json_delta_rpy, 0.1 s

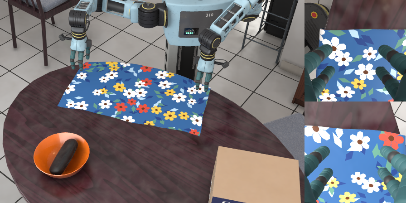R 208 -560 841, 2 -5 -100, -94 33 -4, 70, tips 19 -43 131, 19 43 131, -19 43 131, -19 -43 131. L 408 -42 845, 0 0 -100, 91 -42 0, 63, tips 19 40 131, 19 -40 131, -19 -40 131, -19 40 131. Camera 1665 -465 1981, -71 11 -69, 14 99 2

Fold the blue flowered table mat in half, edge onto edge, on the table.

{"right": {"position": {"x": -1.5, "y": 0.2, "z": 0.1}, "rotation": {"roll": 0.1, "pitch": 0.1, "yaw": -0.2}, "grip": 0.63}, "left": {"position": {"x": -0.1, "y": 0.1, "z": -0.4}}}
